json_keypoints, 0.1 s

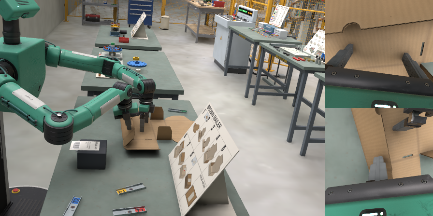R 618 -74 58, 16 27 -95, 97 15 20, 0. L 681 61 15, 1 0 -100, 10 99 0, 110. Base. Camera 781 -1588 760, -1 93 -36, 100 4 8
{"right": {"points": [599.6, -107.1, 172.4, 608.6, -75.7, 56.5, 627.9, -72.8, 60.5]}, "left": {"points": [680.0, 61.5, 134.8, 687.9, 125.9, 14.8, 674.5, -3.2, 14.9]}, "base": [0.0, 0.0, 0.000]}

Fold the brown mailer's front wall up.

{"right": {"points": [613.2, -107.4, 157.6, 622.7, -76.5, 41.6, 642.2, -73.5, 45.7]}, "left": {"points": [678.8, 62.0, 122.9, 685.9, 126.3, 2.7, 671.8, -2.8, 3.0]}}
